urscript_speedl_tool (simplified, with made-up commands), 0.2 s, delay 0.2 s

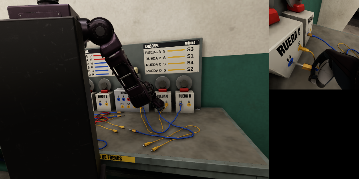R 137 376 976, -3 89 46, 89 23 -38, 2, tips 13 26 91, 16 43 92, 6 38 52, -9 36 47, -18 35 43. Base. Camera 423, -2 22 97, 100 7 0

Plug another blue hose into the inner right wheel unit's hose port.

speedl(in_tool([0.005, -0.001, 0.003, 0.00, 0.00, 0.00]), a=5)
rq_move(255)
set_thumb([0.000, 0.000, 0.000])
set_index([0.000, 0.000, 0.000])
set_middle([0.000, 0.000, 0.000])
set_ring([0.000, 0.000, 0.000])
set_little([0.000, 0.000, 0.000])
set_base([0.000, 0.000, 0.00])
